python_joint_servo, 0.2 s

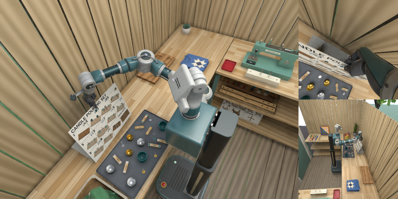R joints 104 6 -94 68 -90 87 -115, 589 100 315, -38 2 -93, 92 -6 -38, 0, tips 15 39 124, 25 49 125, 4 52 125, -10 43 56, -22 42 51. Torso joints 696. Base. Camera -61 449 1187, 36 -49 -79, -86 -51 -6
arm.servo_j([1.808, 0.113, -1.637, 1.190, -1.578, 1.513, -2.003])
arm.gripper.move(0.000)
arm.move_thumb(0.015, 0.039, 0.124)
arm.move_index(0.025, 0.049, 0.125)
arm.move_middle(0.004, 0.052, 0.125)
arm.move_ring(-0.010, 0.043, 0.056)
arm.move_little(-0.022, 0.042, 0.051)
torso.move(0.696)
base.move(0.000, 0.000, 0.000)

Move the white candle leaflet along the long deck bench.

arm.servo_j([1.796, 0.114, -1.643, 1.193, -1.585, 1.501, -2.002])
arm.move_thumb(0.020, 0.073, 0.106)
arm.move_index(0.018, 0.032, 0.117)
arm.move_middle(0.005, 0.041, 0.119)
arm.move_ring(-0.010, 0.042, 0.056)
arm.move_little(-0.021, 0.041, 0.051)
